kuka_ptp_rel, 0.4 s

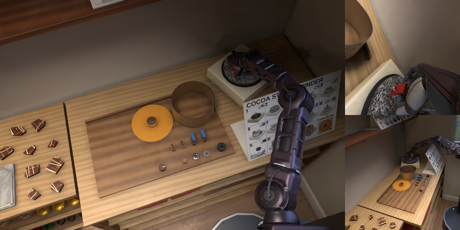R joints 56 115 -94 60 116 -29 -14, 116 -783 144, -17 -17 -97, 66 -75 1, 23, tips 13 15 90, 14 64 91, 5 36 61, -8 34 54, -18 33 47. Torso joints 632. Base. Camera 303 -4 1156, 8 -47 -88, -100 -3 -7

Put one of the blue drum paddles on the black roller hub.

PTP_REL {A1 -1.52, A2 1.22, A3 4.13, A4 -0.05, A5 -0.84, A6 -3.03, A7 0.01}
GRIP(22.7)
SET_little({little_x -0.1, little_y 0.3, little_z 1.0})
